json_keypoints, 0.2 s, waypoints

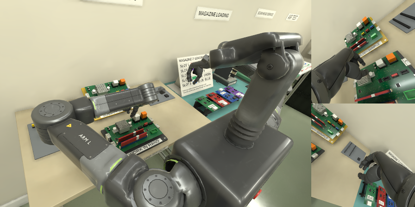R 412 -330 251, 0 0 -100, 100 0 0, 15, tips 15 32 125, 24 61 126, 6 62 125, -10 41 66, -22 39 59. L 458 15 113, 6 0 -100, -100 -7 -6, 5, tips 15 -32 125, 15 -61 126, 7 -43 74, -10 -41 66, -21 -40 59. Camera -52 347 638, 58 -56 -59, -59 -79 16
{"right": {"points": [412.7, -329.5, 371.0, 395.0, -329.8, 251.0, 429.5, -329.7, 250.9], "thumb": [15.2, 31.9, 124.7], "index": [23.6, 61.2, 125.7], "middle": [6.3, 61.6, 125.1], "ring": [-10.1, 40.6, 65.5], "little": [-21.6, 39.4, 59.4]}, "left": {"points": [451.5, 14.4, 233.0, 445.8, 13.7, 112.5, 470.8, 15.4, 113.9], "thumb": [15.3, -32.1, 124.7], "index": [15.3, -61.4, 125.7], "middle": [6.5, -43.1, 73.9], "ring": [-10.3, -40.8, 65.9], "little": [-21.3, -39.9, 58.8]}}

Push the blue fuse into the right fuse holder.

{"right": {"points": [412.9, -329.3, 370.8, 395.1, -329.6, 250.9, 429.7, -329.5, 250.7], "thumb": [15.2, 31.3, 124.7], "index": [24.3, 61.0, 125.7], "middle": [6.3, 61.8, 125.1], "ring": [-10.1, 40.6, 65.1], "little": [-21.1, 39.0, 59.5]}, "left": {"points": [489.8, 75.3, 233.9, 483.9, 74.7, 113.4, 509.2, 76.3, 114.8], "thumb": [15.2, -31.4, 124.7], "index": [15.3, -61.1, 125.3], "middle": [6.5, -43.7, 73.2], "ring": [-10.3, -39.7, 65.7], "little": [-21.4, -38.9, 59.7]}}
